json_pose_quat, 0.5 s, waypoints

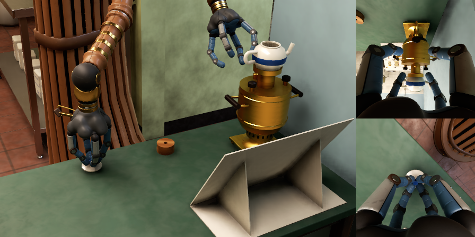R 386 -396 35, 0 0 -100, 42 91 0, 13, tips 0 -17 180, 16 0 180, 0 15 181, -15 0 181. L 541 144 269, 67 -32 -68, -14 84 -53, 95, tips 0 57 179, 57 0 178, 0 -57 179, -57 0 179. Base. Camera 1426 -1226 908, -56 67 -48, 76 65 3
{"right": {"position": [0.386, -0.396, 0.035], "rotation": [0.000, 0.215, 0.977, -0.001], "gripper": 0.013, "thumb": [0.000, -0.017, 0.180], "index": [0.016, 0.000, 0.180], "middle": [0.000, 0.015, 0.181], "ring": [-0.015, 0.000, 0.181]}, "left": {"position": [0.541, 0.144, 0.269], "rotation": [0.327, -0.162, 0.901, -0.234], "gripper": 0.095, "thumb": [0.000, 0.057, 0.179], "index": [0.057, 0.000, 0.178], "middle": [0.000, -0.057, 0.179], "ring": [-0.057, 0.000, 0.179]}, "base": [0.000, 0.000, 0.000]}

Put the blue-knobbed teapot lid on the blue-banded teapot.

{"right": {"position": [0.386, -0.396, 0.050], "rotation": [0.002, 0.215, 0.977, 0.001], "gripper": 0.000, "thumb": [0.000, -0.003, 0.173], "index": [-0.001, 0.000, 0.170], "middle": [0.000, -0.002, 0.170], "ring": [0.001, 0.000, 0.170]}, "left": {"position": [0.541, 0.143, 0.268], "rotation": [0.327, -0.158, 0.902, -0.235], "middle": [0.000, -0.058, 0.179]}}
